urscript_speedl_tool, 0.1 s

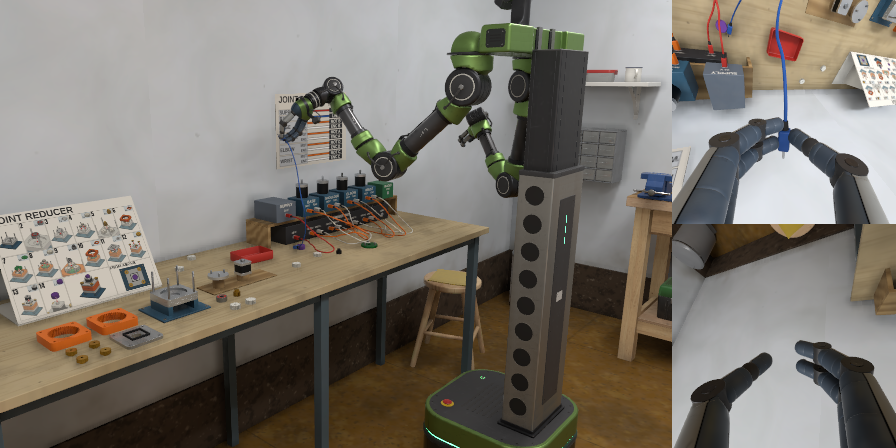R 594 272 2727, -23 59 77, -86 23 -44, 25, tips 0 -21 145, 12 20 146, -12 20 146. L -180 198 2127, -57 82 0, -53 -36 -77, 6, tips 0 13 144, 12 -9 146, -12 -11 146. Base. Camera 1443, 0 24 97, 100 0 0

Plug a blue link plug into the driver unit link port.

speedl(in_tool([0.000, 0.000, 0.000, 0.00, 0.00, 0.00]), a=5) # right
rq_move(206) # right
set_thumb([0.000, 0.000, 0.000]) # right
set_index([0.000, 0.000, 0.000]) # right
set_middle([0.000, 0.000, 0.000]) # right
speedl(in_tool([-0.103, 0.084, -0.180, -0.24, -0.16, -0.09]), a=5) # left
rq_move(255) # left
set_thumb([0.000, 0.000, 0.000]) # left
set_index([0.000, 0.000, 0.000]) # left
set_middle([0.000, 0.000, 0.000]) # left
set_base([0.000, 0.000, 0.00])
